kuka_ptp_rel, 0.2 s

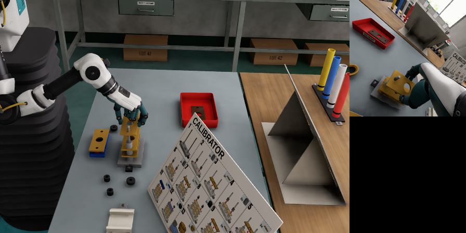R joints 5 26 118 17 -85 16, 452 -340 940, 0 -2 -100, 99 -11 0, 45, tips 15 15 124, 23 76 125, 6 76 125, -10 43 56, -22 42 51. Torso joints 400. Base. Camera 498 -1347 1683, 8 81 -58, 100 -8 3

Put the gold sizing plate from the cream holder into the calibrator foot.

PTP_REL {A1 -0.54, A2 -0.57, A3 -0.88, A4 -0.56, A5 1.30, A6 -0.44}
GRIP(30.6)
